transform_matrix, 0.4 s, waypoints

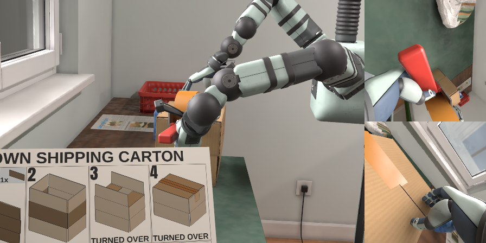R 487 -11 966, 1 1 -100, 100 8 1, 48, tips 13 10 105, 18 70 105, 4 70 105, -10 71 102. L 483 440 974, 36 -93 6, 1 7 100, 16, tips 12 -25 104, 17 -53 104, 2 -53 104, -11 -52 102. Base. Camera 313 1687 1274, 13 -97 -22, -99 -14 4
right matrix: -0.083 0.997 0.006 0.487 0.996 0.083 0.011 -0.011 0.010 0.007 -1.000 0.966; gripper: 0.048; thumb: 0.013 0.010 0.105; index: 0.018 0.070 0.105; middle: 0.004 0.070 0.105; ring: -0.010 0.071 0.102
left matrix: 0.932 0.014 0.361 0.483 0.359 0.069 -0.931 0.440 -0.038 0.998 0.059 0.974; gripper: 0.016; thumb: 0.012 -0.025 0.104; index: 0.017 -0.053 0.104; middle: 0.002 -0.053 0.104; ring: -0.011 -0.052 0.102
base: 0.000 0.000 0.000

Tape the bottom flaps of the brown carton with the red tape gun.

right matrix: -0.084 0.996 0.005 0.486 0.996 0.084 0.005 -0.013 0.005 0.005 -1.000 0.959; thumb: 0.013 0.009 0.105; middle: 0.003 0.070 0.105
left matrix: 0.997 0.003 0.079 0.469 0.079 -0.137 -0.987 0.427 0.008 0.991 -0.137 1.038; gripper: 0.001; thumb: 0.016 -0.064 0.082; index: 0.017 -0.028 0.092; middle: 0.003 -0.042 0.100; ring: -0.010 -0.045 0.100
base: 0.000 0.000 0.001
